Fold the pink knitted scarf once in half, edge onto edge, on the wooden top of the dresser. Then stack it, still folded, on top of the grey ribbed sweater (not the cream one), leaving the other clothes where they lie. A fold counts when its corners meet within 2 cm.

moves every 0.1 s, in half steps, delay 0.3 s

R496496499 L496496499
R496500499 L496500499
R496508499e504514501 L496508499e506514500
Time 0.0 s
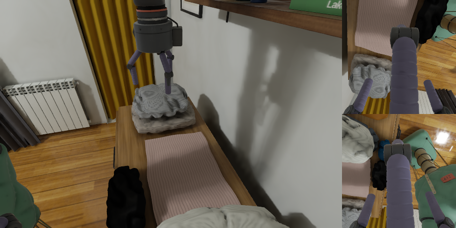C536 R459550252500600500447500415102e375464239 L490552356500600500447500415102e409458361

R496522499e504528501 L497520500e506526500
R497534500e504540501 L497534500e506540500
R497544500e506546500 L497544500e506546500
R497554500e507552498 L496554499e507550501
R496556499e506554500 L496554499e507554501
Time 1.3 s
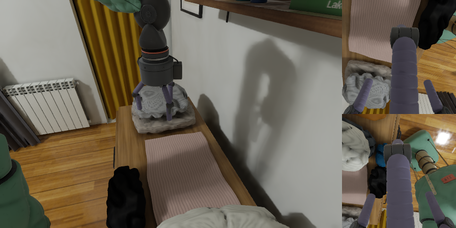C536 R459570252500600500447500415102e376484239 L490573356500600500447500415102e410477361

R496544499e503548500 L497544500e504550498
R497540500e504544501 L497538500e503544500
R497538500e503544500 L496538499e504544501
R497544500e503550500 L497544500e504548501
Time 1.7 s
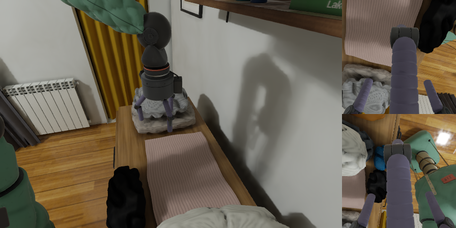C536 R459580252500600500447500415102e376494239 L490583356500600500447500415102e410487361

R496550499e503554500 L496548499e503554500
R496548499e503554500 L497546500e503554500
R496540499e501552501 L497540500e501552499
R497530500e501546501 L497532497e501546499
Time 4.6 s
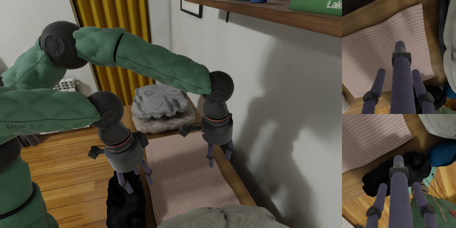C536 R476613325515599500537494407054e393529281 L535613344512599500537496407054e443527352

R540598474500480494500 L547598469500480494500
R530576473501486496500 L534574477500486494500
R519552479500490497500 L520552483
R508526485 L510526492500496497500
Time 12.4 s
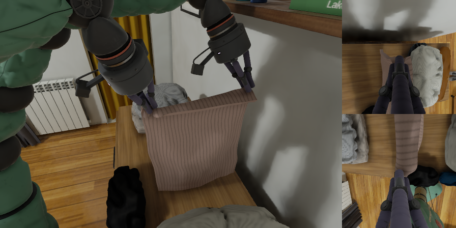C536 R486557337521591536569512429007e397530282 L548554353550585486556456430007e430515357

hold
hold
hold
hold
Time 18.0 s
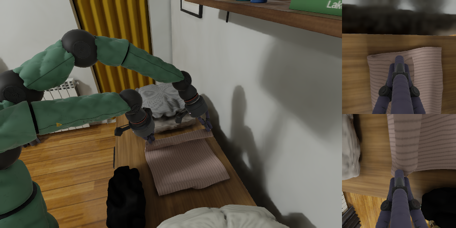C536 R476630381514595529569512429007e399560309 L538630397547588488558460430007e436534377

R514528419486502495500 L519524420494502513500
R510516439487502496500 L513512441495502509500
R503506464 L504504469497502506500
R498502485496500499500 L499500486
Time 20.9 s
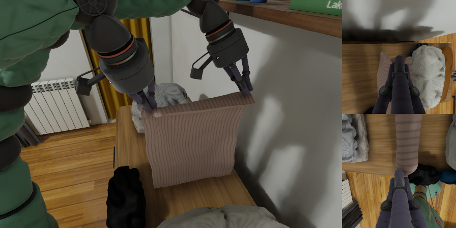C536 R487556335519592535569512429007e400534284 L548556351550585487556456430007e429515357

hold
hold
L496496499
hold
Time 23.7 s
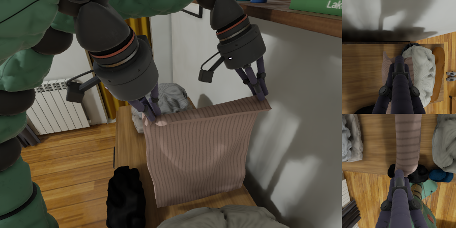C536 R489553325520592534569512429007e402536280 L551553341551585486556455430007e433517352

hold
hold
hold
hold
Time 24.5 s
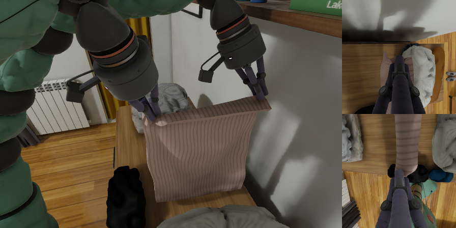C536 R489553325520592534569512429007e402536280 L551553341551585486556455430007e433517352

hold
hold
hold
hold
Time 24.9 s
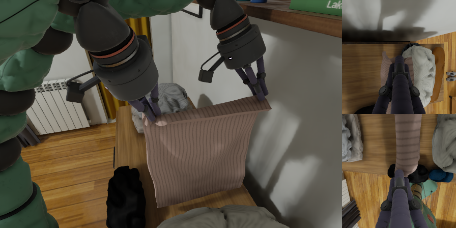C536 R489553325520592534569512429007e402536280 L551553341551585486556455430007e433517352

hold
hold
hold
hold
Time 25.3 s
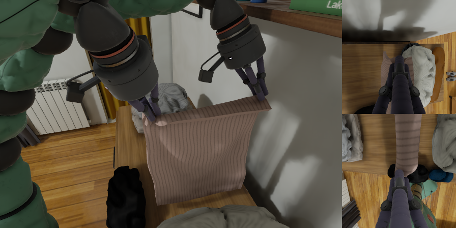C536 R489553325520592534569512429007e402536280 L551553341551585486556455430007e433517352

hold
hold
hold
hold
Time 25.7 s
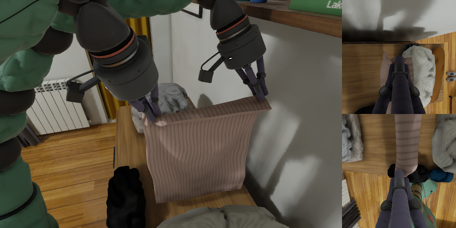C536 R489553325520592534569512429007e402536280 L551553341551585486556455430007e433517352

hold
hold
hold
hold
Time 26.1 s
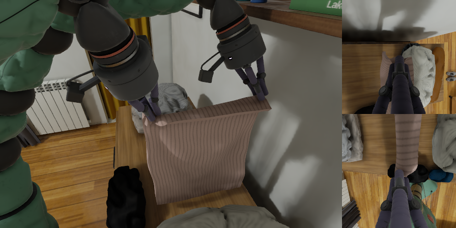C536 R489553325520592534569512429007e402536280 L551553341551585486556455430007e433517352

hold
hold
hold
hold
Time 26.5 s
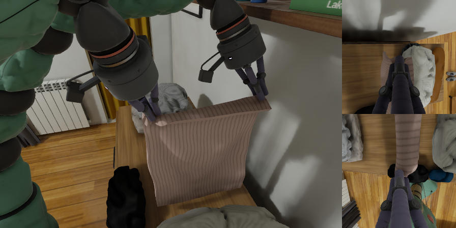C536 R489553325520592534569512429007e402536280 L551553341551585486556455430007e433517352

hold
hold
hold
hold
hold
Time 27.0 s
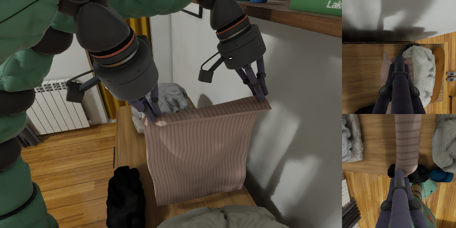C536 R489553325520592534569512429007e402536280 L551553341551585486556455430007e433517352

hold
hold
hold
R491516510500500503500 L493514510
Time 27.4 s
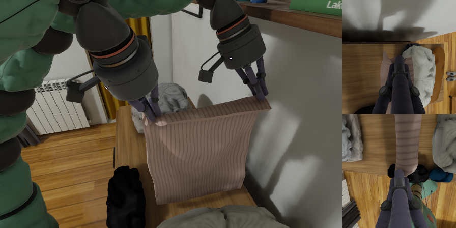C536 R489553325520592534569512429007e402536280 L551553341551585486556455430007e433517352

R487532523497500506500 L490532526
R481550550496498507500 L484548553
R475556575497498506500 L480554576
R469554596 L473550595
R467544605501500501500 L470544605
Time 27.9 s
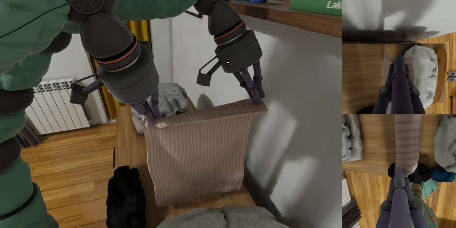C536 R489556328517593533569513429007e402536280 L550557344551585486556456430007e432516353

R466540606 L468538606
R468542603 L471540603
R471544598503500500500 L475544596
R472548591504500498500 L476546592
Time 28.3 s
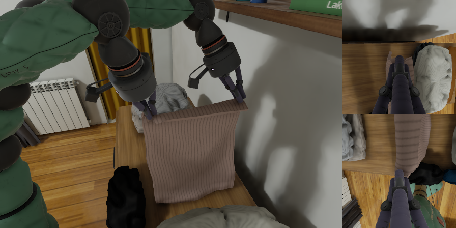C536 R485566345515593533569514429007e401537288 L546567361551585486556455430007e428515360

R473552586 L476550586
R473556581506500497500 L476554583
R474562579506500497500 L477560579
R474564576506500497500 L478564578
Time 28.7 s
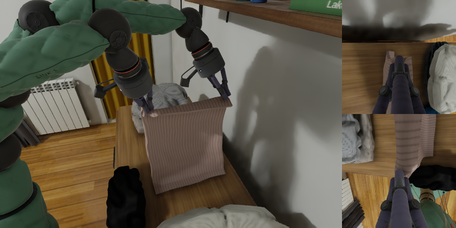C536 R481575363515593533569514429007e399543297 L542576379551585486556455430007e426516365

R475568578506500497500 L480568576
R475574578506500497500 L480574576
R475582578507500495500 L478582578
R477590573 L480590576
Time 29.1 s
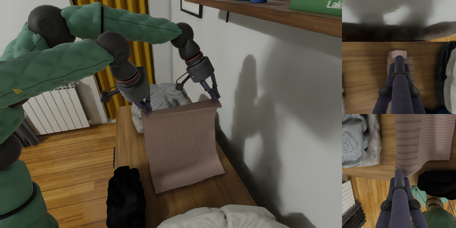C536 R477587377517592535569515430007e397545304 L538587394551585486556455430007e426519371

R480600560 L482598562
R485608540499500501500 L486604542
R494610503496500504500 L496608502501498501500e531538520
R504604466492500506500 L507604466503498503500
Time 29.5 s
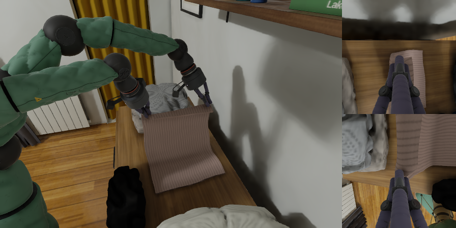C536 R474602391519591538570515430007e395552310 L535603408551585486556455430007e428525377

R512596433488500508500 L515594433505498507500
R516586414485500508500 L518584414506500508500
R517576404482500505500 L519574404503500511500
R518568400482500502500 L521564400501500514500
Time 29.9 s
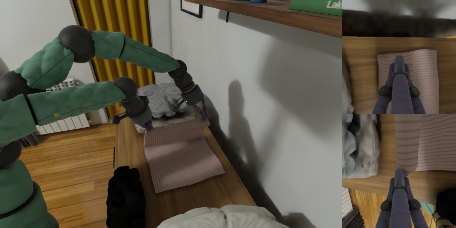C536 R474623391516593534569514429007e397561313 L535623408549586487557457430007e433532380

R518554400483502498500 L523548400497502516500
R518540403483502495500 L522536404494502516500
R513524420486502495500 L517522421494502513500
R508516440487500496500 L511514443495502509500
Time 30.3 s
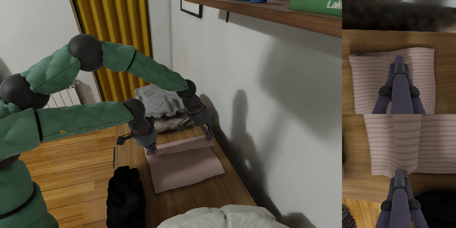C536 R478637375513596524569509428007e400562308 L539637390542590488560463429007e440537376

R501508466 L505504467497502506500
hold
hold
hold
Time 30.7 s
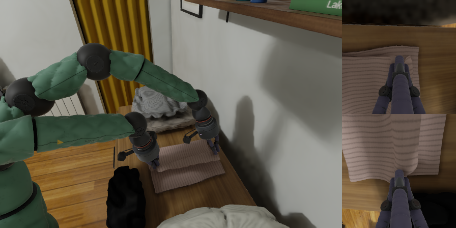C536 R481642361516597517569501427007e402558302 L543642377534593484562465430007e446541371

hold
R497496497
R498498496 L499496499497498500500
R499500489496500499500 L498500496490498499500
R499506480494498497500 L500502492480498501500
R501510472490494496500 L499506489472500501500
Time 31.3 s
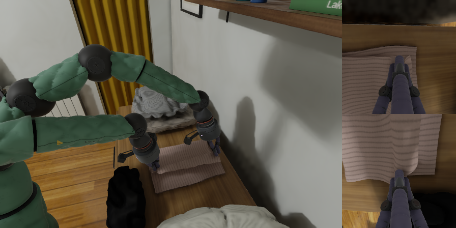C536 R481643360516597516569500427007e402558301 L543642376533593484562466430007e447542370

R501516469490494496500 L499510489469500502500
R501520472490494496500 L499516489472498501500
R499524477493496496500 L498520490479498502500
R498528485 L498524493
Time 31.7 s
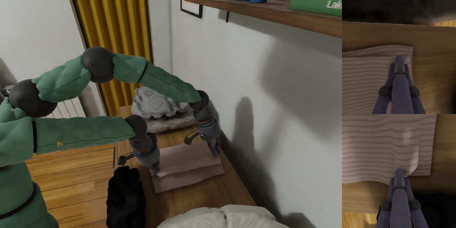C536 R481644358517598513570497428007e402558301 L543643375533591475563459434007e448545372

R497530492 L498528496493500499500
R497530494 L497530497
R497524497 L499524499
L499512499
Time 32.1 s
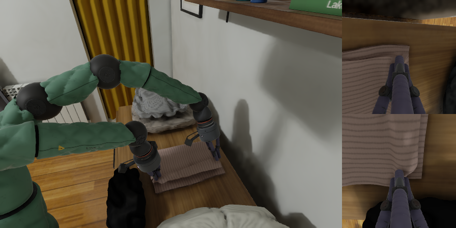C536 R482649354519598509572493431007e403559300 L543647373531587463564452441007e450551374

R496504499
hold
hold
hold
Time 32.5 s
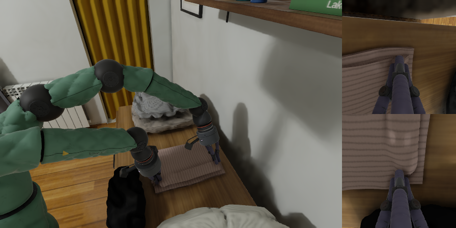C536 R482654353519598509572492431007e404562300 L544652373532587461564450441007e451554375

R496496499500500500540 L497496500500500500540
R496496499500500500540 L497494500500500500540
R496496499499500499540 L497494500500500500540
R496496499499500499540 L497496500500500500540
R497496500500500500538 L496496499500500500530
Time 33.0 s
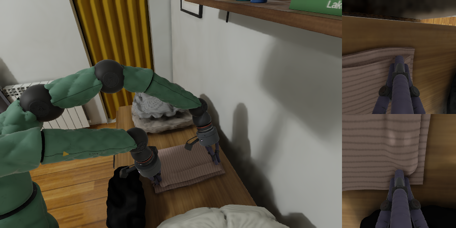C536 R482654353519598509572492431007e404562300 L544653373532587461564450441007e451554375

hold
R499496499
hold
hold
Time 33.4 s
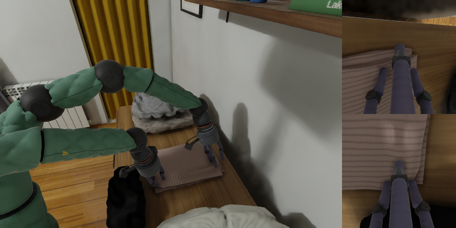C536 R482654353519598508572492431046e403562300 L544652373532587461564450441047e451554375

hold
hold
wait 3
R499496499
hold
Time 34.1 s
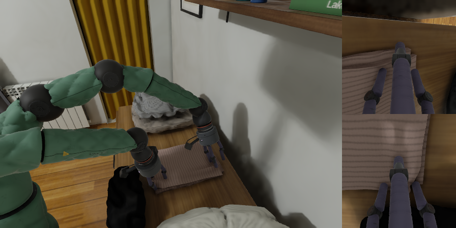C536 R482654353519598509572492431051e404562300 L543652373532587461564451441051e451554375

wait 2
R494476497 L492480506
R491458495500496500500 L486464512501498501500
R491442492497486503500 L485450508509486511500
R494446486496472507500 L488450495520472523500
R501458482493460510500 L499462477527462533500
R506474478494454513500 L507474469533456538500
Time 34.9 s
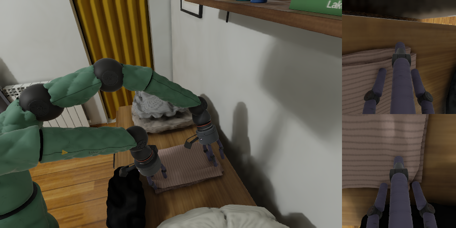C536 R482651353519598509572492431051e403560300 L543650374531587462565451442051e450552375

R508484480494452513500 L512482465534452539500
R508486483494452513500 L512484465536450541500
R505486486495458512500 L511486470531456534500
R502488489495468509500 L507488474525466528500
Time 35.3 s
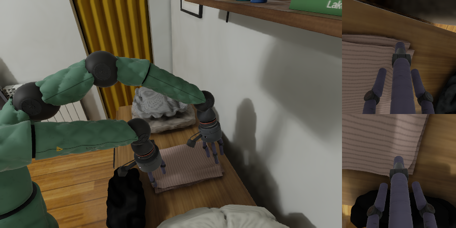C536 R482644350511599509585495448051e405559298 L542644372521596480582471451051e451547368

R500492492497480506500 L502492486515480516500
R496494496
L496494499
hold
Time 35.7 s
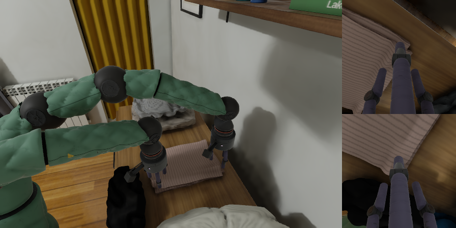C536 R484642347502600507596500473051e408567299 L544642366502600502596499473051e459554358

hold
hold
hold
R500502497498500496500 L484502512
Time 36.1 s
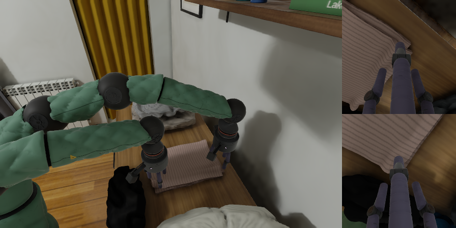C536 R484641347500600507597501477051e409568299 L545641366498600505597503477051e461556356

R501506496498500490500 L472508525499500499500
R505512494498502485500 L457514542496500499500
R507514493498502482500 L450516549
R507516493498500482500 L447516552494500497500
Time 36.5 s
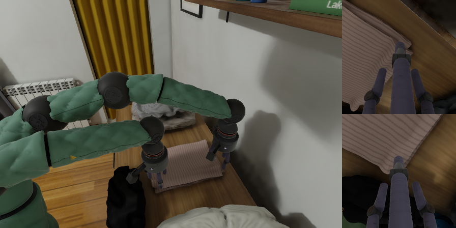C536 R485642347501600506597500477051e408568299 L544642366499600505597503476051e460556356

R507518493499500483500 L450518552
R504518498499500486500 L461518540496500499500
R502520504 L473522524
R496524510498500496500 L486526509
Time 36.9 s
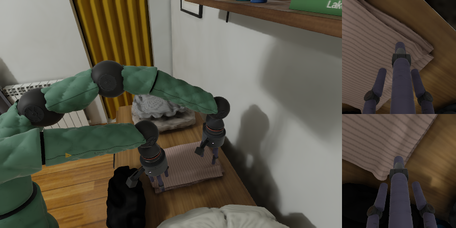C536 R486646346512599505597490476051e407564298 L535646375500600502597501476051e456551363

R495524512 L494528503
R494526513 L496530502
R493526510 L497528503500498500500
R499518504 L498520509500496500500
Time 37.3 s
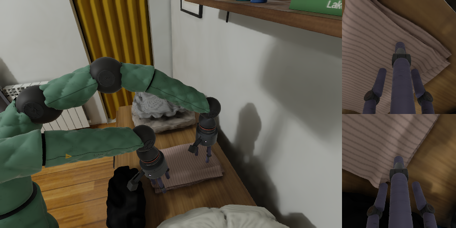C536 R487650347517599504596485476051e406564298 L531651380500600500597500476051e453550367

R503508494 L501508514500494500500
R506502487 L501500517500494500500
R508502483 L501498520500492500500
R508500483 L501498520501492499500
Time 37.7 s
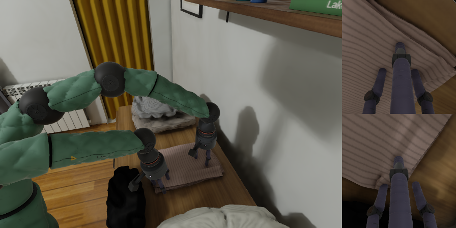C536 R487654349517599504596485476051e406567300 L531656381499600500598501478051e455553367

R508498483 L502496521501492499500
R504498487 L501496514
hold
hold
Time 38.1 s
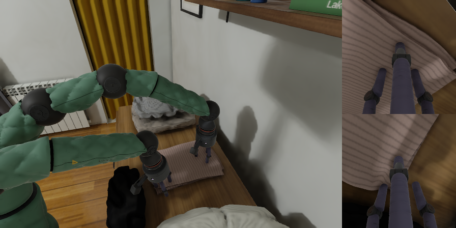C536 R489655346517599504596485476051e407569299 L532656384499600500598501482051e455555368

hold
R494476500501502499500 L500476497501502499500
R493458505503508500496 L502456491501508496497
R487448515506520500500 L513446477505526491500
R480456525510534501493 L524452462509542487494
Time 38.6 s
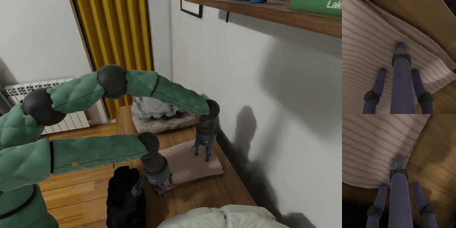C536 R490655345517599504596485476051e408569298 L533656386500600501599501484051e455556369

R476466532513544501500 L530462452512554487500
R477470531514546499500 L533466452512556484493
R479476527511540499500 L526472459511548485500
R483480519508530500500 L520476469508536488500
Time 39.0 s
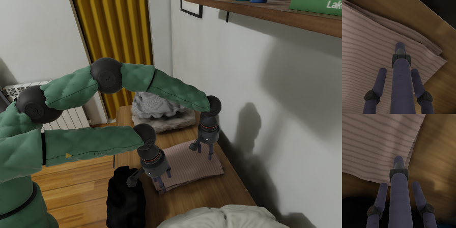C536 R488647348517598506591486462047e406564298 L536648381506600504594496467045e454550367

R488488513506516500500 L510484480505520494500
hold
hold
R496496499500500500500 L497496500499500499500
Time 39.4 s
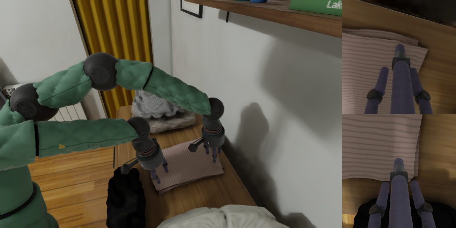C536 R485644353519598508580489441044e404560300 L541644374515599507581492441043e452545363

hold
hold
R499508501 L505508507
R500520508 L511520515
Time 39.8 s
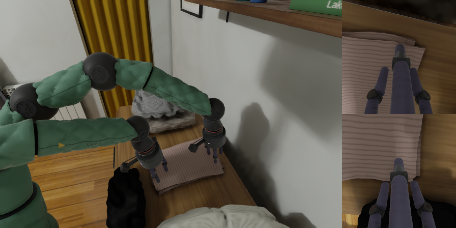C536 R484644354519598508579490440044e403559300 L541644374516598507579492440043e452545362

R501534511 L518532522
R502536513 L520536523
R500534508 L512532516
R499528504 L505528507
